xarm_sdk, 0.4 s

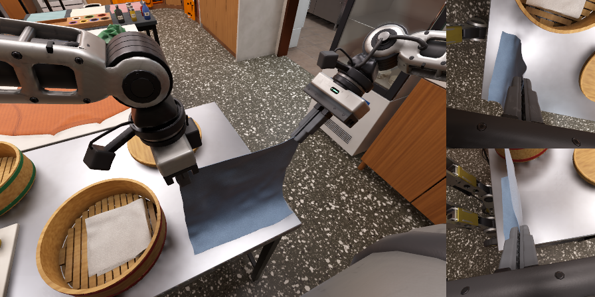R 343 -312 1001, -1 65 -76, 100 2 0, 2. L 340 -55 1002, 0 -9 -100, 100 2 0, 2. Base. Head -24 48. Camera 112 -32 1322, 61 -27 -74, -41 -91 0
right.set_servo_cartesian([343.4, -312.2, 1000.9, 179.8, -40.2, 91.4])
right.set_gripper_position(13)
left.set_servo_cartesian([340.0, -55.0, 1002.4, 179.9, 5.1, 91.4])
left.set_gripper_position(14)
base.move(0.0, 0.0, 0.0)
head.move(-24.0, 48.1)

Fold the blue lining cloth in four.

right.set_servo_cartesian([353.2, -328.0, 1000.8, 179.8, -40.2, 91.4])
right.set_gripper_position(0)
left.set_servo_cartesian([349.4, -70.8, 1001.7, 179.9, 5.1, 91.3])
left.set_gripper_position(0)
base.move(-0.3, 0.0, 0.0)
